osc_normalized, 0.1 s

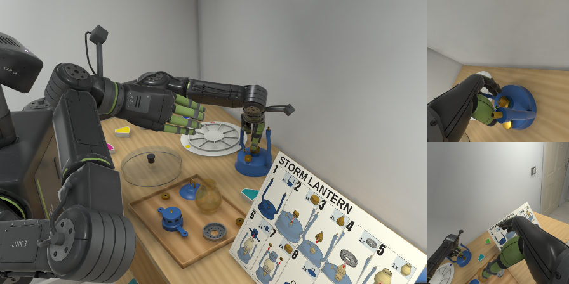R 378 -7 452, 34 73 -60, 91 -41 2, 96, tips 15 -12 123, 21 106 124, 4 106 125, -13 107 122, -28 104 102. L 617 422 89, -10 -5 -99, -23 -97 7, 41, tips 15 -19 125, 24 -75 126, 7 -75 125, -10 -40 66, -22 -39 60. Base. Camera 414 -817 870, 5 85 -53, 100 -7 -2

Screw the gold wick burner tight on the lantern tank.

[0.000, 0.000, 0.000, 0.000, 0.000, 0.000, -1.00, 0.000, 0.000, 0.000, 0.000, 0.000, 0.000, 0.000, 0.000, 0.000, 0.000, 0.000, 0.000, 0.000, 0.000, 0.000, 0.001, 0.001, 0.010, 0.003, -0.005, 0.007, 0.12, 0.000, 0.000, 0.000, 0.000, 0.000, 0.000, 0.000, 0.000, 0.000, 0.000, 0.000, 0.000, 0.000, 0.000, 0.000, 0.000, 0.000, 0.000]
